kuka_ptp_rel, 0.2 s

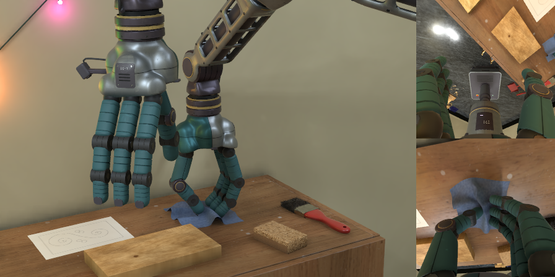R joints -6 68 -52 70 37 52 103, 792 -447 28, 0 1 -100, -80 -60 0, 17, tips 0 -22 230, 37 23 233, 0 23 233, -37 22 234. L joints -26 47 -12 79 -12 60 114, 757 -7 273, 0 0 -100, 0 -100 0, 202, tips 0 120 232, 37 -117 234, 0 -117 234, -37 -117 234. Torso joints 135. Camera 294 1078 677, 29 -91 -29, -95 -30 -3

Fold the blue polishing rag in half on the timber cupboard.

R: PTP_REL {A1 0.03, A2 -0.19, A3 0.05, A4 0.41, A5 0.00, A6 -0.24, A7 -0.28}
R: GRIP(33.1)
R: SET_thumb({thumb_x 0.0, thumb_y -9.4, thumb_z 1.0})
R: SET_index({index_x 0.0, index_y 6.8, index_z 0.3})
R: SET_middle({middle_x 0.0, middle_y 6.8, middle_z 0.3})
R: SET_ring({ring_x 0.0, ring_y 8.0, ring_z 0.3})
